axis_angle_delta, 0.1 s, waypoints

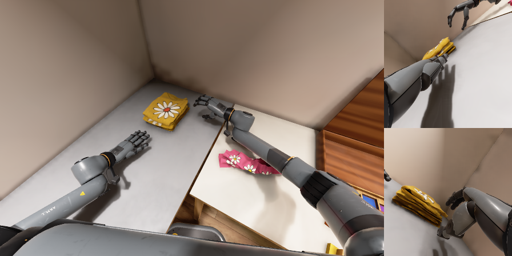R 660 21 855, 38 66 -65, 32 56 76, 61, tips 17 8 124, 27 86 125, 6 86 125, -16 86 121. L 428 301 762, 31 -12 -94, -89 33 -33, 28, tips 59 -103 74, 33 -143 96, 6 -153 101, -22 -145 97. Base. Camera 126 8 1371, 62 7 -78, 11 -99 0

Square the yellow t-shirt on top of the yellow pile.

right position: -1.1 -1.0 0.0; rotation: -0.70 -0.08 0.71 0.5; gripper: 6.2; thumb: 0.0 0.0 0.0; index: 0.0 0.0 0.0; middle: 0.0 0.0 0.0; ring: 0.0 0.0 0.0
left rotation: -0.04 1.00 0.00 0.5; gripper: 2.8; thumb: -0.1 0.0 0.0; index: 0.0 0.0 0.0; middle: 0.0 0.1 0.0; ring: 0.0 0.0 0.0
base: 0.0 0.0 0.0
